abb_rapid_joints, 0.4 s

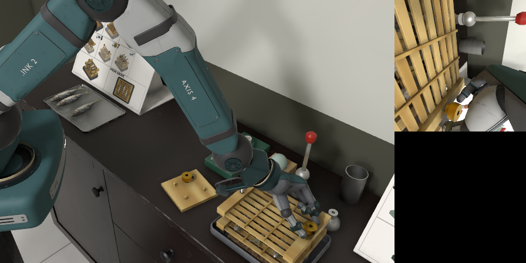R joints 10 39 113 -24 -66, 651 -132 963, 37 -63 -69, 79 60 -13, 23, tips 15 20 124, 15 74 125, 6 43 74. Torso joints 708. Base. Camera 343 -625 1597, 12 79 -60, 99 -15 1
MoveAbsJ [10.3,39.5,113.2,-23.8,-66.5], vmax, fine, tool0;
g_MoveTo 22.9;
Set_thumb [14.9,20.3,124.1];
Set_index [15.1,73.6,125.2];
Set_middle [5.8,43.0,74.1];
Set_torso [708.2];
Set_base [0.0,0.0,0.0];

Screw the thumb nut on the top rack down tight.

MoveAbsJ [10.3,39.4,113.1,-23.7,-66.4], vmax, fine, tool0;
g_MoveTo 15.7;
Set_thumb [15.0,25.4,124.1];
Set_index [15.2,67.1,125.3];
Set_middle [5.7,43.7,73.6];
Set_base [-0.1,0.0,0.0];
